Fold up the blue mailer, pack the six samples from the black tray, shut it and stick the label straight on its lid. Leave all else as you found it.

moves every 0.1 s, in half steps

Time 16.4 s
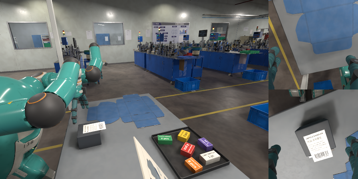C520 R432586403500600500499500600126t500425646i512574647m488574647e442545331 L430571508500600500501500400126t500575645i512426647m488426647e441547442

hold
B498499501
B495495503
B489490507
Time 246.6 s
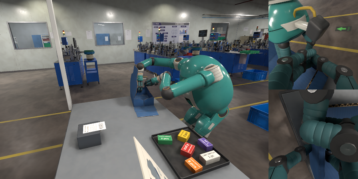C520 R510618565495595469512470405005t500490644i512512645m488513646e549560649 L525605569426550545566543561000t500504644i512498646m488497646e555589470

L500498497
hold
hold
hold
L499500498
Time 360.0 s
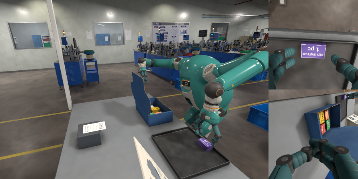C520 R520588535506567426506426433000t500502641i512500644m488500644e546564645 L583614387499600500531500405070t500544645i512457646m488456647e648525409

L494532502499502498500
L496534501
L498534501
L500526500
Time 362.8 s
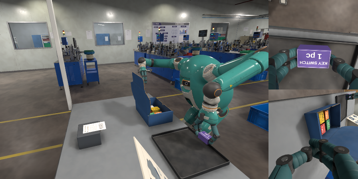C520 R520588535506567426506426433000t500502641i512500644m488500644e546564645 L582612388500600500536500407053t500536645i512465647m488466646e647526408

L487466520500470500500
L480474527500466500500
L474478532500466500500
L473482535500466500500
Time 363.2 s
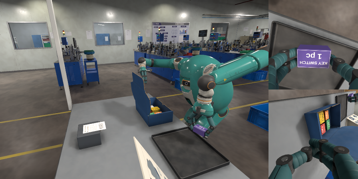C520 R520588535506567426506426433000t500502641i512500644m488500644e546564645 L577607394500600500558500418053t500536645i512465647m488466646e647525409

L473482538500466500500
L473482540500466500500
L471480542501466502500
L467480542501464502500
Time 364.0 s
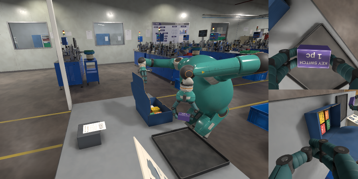C520 R520588535506567426506426433000t500502641i512500644m488500644e546564645 L563599413500600500591500458053t500536645i512466647m488466646e638531404

L460488550500466500500
L460492550501466502500
L460494547501466502500
L462496546500464500500e447534492
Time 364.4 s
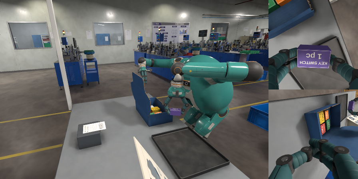C520 R520588535506567426506426433000t500502641i512500644m488500644e546564645 L554597423500600500598500482053t500536645i512466647m488466646e627540401

L463498545500464500500
L462500543500466500500
L462504543500466500500
L461502544500466500500
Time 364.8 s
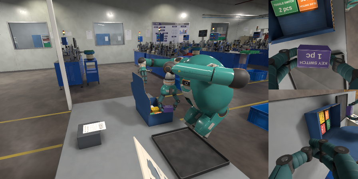C520 R520588535506567426506426433000t500502641i512500644m488500644e546564645 L546597433500600500600500508053t500536645i512466647m488466646e615547401

L462502546500466500500
L461506551500472500500
L459510555500480503500
L465520556500488503500
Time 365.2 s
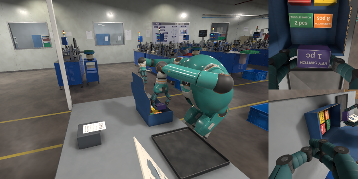C520 R520588535506567426506426433000t500502641i512500644m488500644e546564645 L537599444499600500596501527053t500536645i512466647m488466646e601554404

L474532549500492500500
L484552532
L492570516
L499576506e502524499
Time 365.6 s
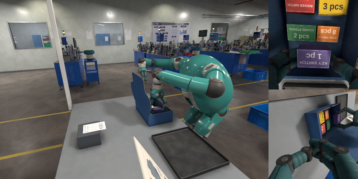C520 R520588535506567426506426433000t500502641i512500644m488500644e546564645 L534612450500600500596500529053t500536645i512466647m488466646e595560407

L501572502
L500556500
L500540500
L500522500
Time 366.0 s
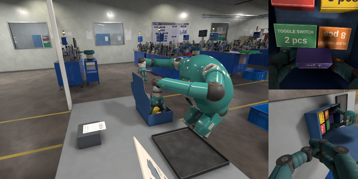C520 R520588535506567426506426433000t500502641i512500644m488500644e546564645 L535623450500600500596500529050t500534645i512467646m488468646e595564407

Lm500508499
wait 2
Lt500495499i500504499m500504499
Lt500501500i500501500m500501500
Lt500502500i500498500m500499500
Lt500503500i500497500m500497500
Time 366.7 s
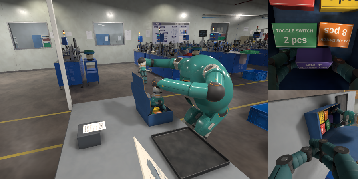C520 R520588535506567426506426433000t500502641i512500644m488500644e546564645 L534623450500600500596500529053t500536645i512465647m488467646e595565407

L500502500500498500500t500503500i500496500m500496500
Lt500505500i500495500m500493500
L500500500
Lm500496500
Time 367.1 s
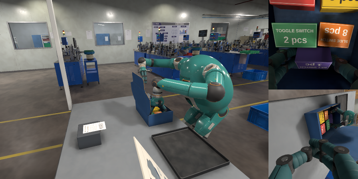C520 R520588535506567426506426433000t500502641i512500644m488500644e546564645 L534623450500600500595500530064t500541645i512460647m488460646e595565407

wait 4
Lt500495500i500505500m500505500
hold
Lt500495500i500505500m500505500
Lt500495500i500505500m500505500
Lt500500501i500501500m500505500
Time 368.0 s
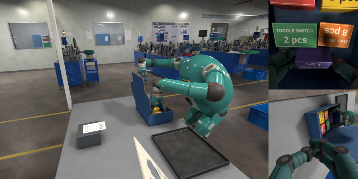C520 R520588535506567426506426433000t500502641i512500644m488500644e546564645 L534623450500600500595500530056t500537645i512464647m488464647e595565407

Lt500498500i500502500m500501500
Lt500494499i500504499m500503499
Lt500490498i500507499m500505499
Lm500506499
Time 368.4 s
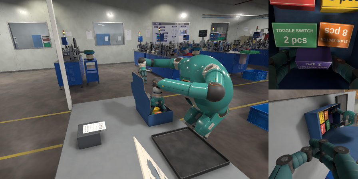C520 R520588535506567426506426433000t500502641i512500644m488500644e546564645 L534623450500600500595500530054t500536645i512465647m488465646e595565407

Lt500490498i500507499m500507499
Li500508499
Lt500491499
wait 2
L502500496
L502498493
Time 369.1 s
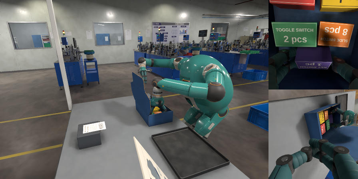C520 R520588535506567426506426433000t500502641i512500644m488500644e546564645 L535623450500600500595500530054t500536645i512465647m488465646e595565407

L501498492
L501500492
L502500493
L502500496
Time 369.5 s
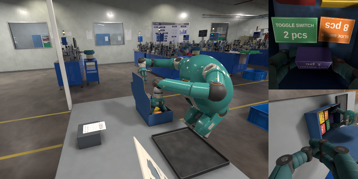C520 R520588535506567426506426433000t500502641i512500644m488500644e546564645 L535623448500600500595500530054t500536645i512465647m488465646e597564406

L500500497
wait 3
Lt500495500i500504500m500503500
Lt500499500i500501500m500501500
Lt500501500i500498500m500498500
